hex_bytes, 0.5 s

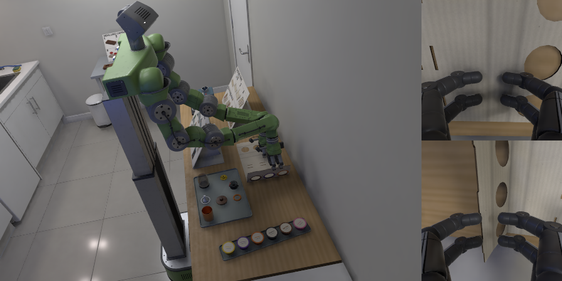R 171 1109 1130, 4 97 -23, -11 24 97, 20, tips 18 -20 129, 18 16 128, -18 16 128, -18 -21 128. L 147 1203 1350, 1 100 0, -12 0 99, 25, tips 18 20 130, 18 -20 130, -18 -21 131, -18 20 131. Base. Camera 1203, -9 61 78, 99 15 0

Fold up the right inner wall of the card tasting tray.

7F862394E55C7F5809D617FF80380C8008258108008258108007F280C8007FF800800800800AAF8008008008007F0801800800800800800800800800800
